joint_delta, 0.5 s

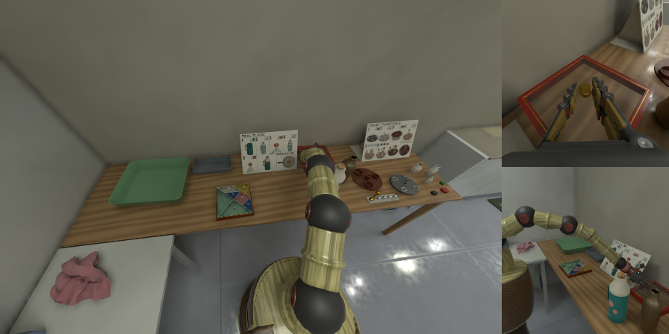R joints 27 59 33 42 -110 26 -53, 833 -531 885, 48 -70 -52, -82 -57 0, 29. Torso joints 290. Base. Camera 58 167 1780, 64 -15 -75, -23 -97 0

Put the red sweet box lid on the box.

R500490498509506500494471 B500500500
